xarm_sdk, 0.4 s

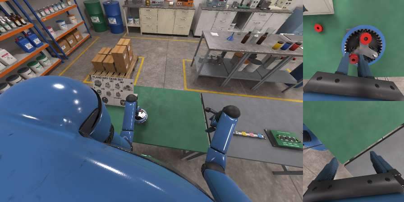R 561 -170 210, 6 6 -100, 100 -2 6, 94. L 382 385 111, 0 0 -100, 19 -98 0, 27. Base. Camera 92 38 907, 50 31 -81, 53 -85 0
right.set_servo_cartesian([560.6, -170.1, 209.8, 176.6, -3.4, 88.8])
right.set_gripper_position(850)
left.set_servo_cartesian([382.4, 384.7, 110.6, 180.0, 0.0, 10.9])
left.set_gripper_position(244)
base.move(0.0, 0.0, 0.0)

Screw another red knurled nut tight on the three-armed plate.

right.set_servo_cartesian([560.9, -170.0, 209.6, 176.6, -3.4, 88.8])
left.set_servo_cartesian([382.6, 384.7, 109.3, 180.0, 0.0, -18.1])
left.set_gripper_position(200)
base.move(0.2, 0.0, 0.0)
